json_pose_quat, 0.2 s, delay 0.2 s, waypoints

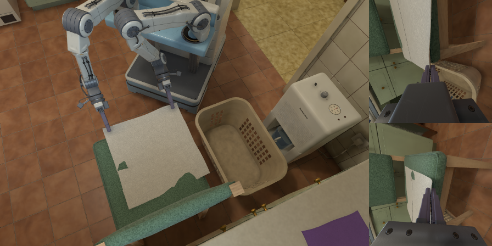R 822 -49 507, 60 60 -53, -38 -38 -85, 2. L 584 190 505, 60 55 -58, -43 -39 -81, 2. Camera 1167 431 1606, -42 -12 -90, -36 93 4
{"right": {"position": [0.822, -0.049, 0.507], "rotation": [0.446, -0.808, 0.336, -0.185], "gripper": 0.002}, "left": {"position": [0.584, 0.190, 0.505], "rotation": [0.419, -0.814, 0.358, -0.185], "gripper": 0.002}}

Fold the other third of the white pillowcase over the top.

{"right": {"position": [0.784, -0.084, 0.526], "rotation": [0.399, -0.833, 0.346, -0.166], "gripper": 0.000}, "left": {"position": [0.555, 0.158, 0.525], "rotation": [0.373, -0.862, 0.319, -0.126], "gripper": 0.000}}
